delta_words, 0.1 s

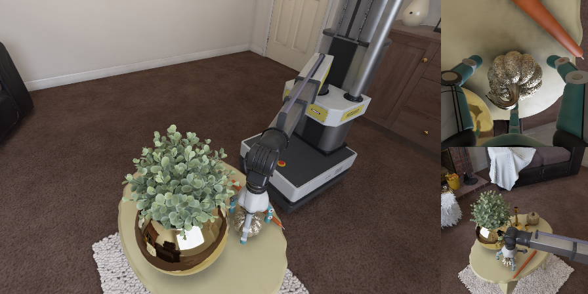R 116 666 437, -5 99 -11, 70 -4 -71, 120, tips 0 -68 147, 59 34 147, -59 34 147. Camera 1198, 3 64 77, 100 -5 0

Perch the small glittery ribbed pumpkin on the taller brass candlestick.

R right 0 close 4t500503500i498499500m502499500
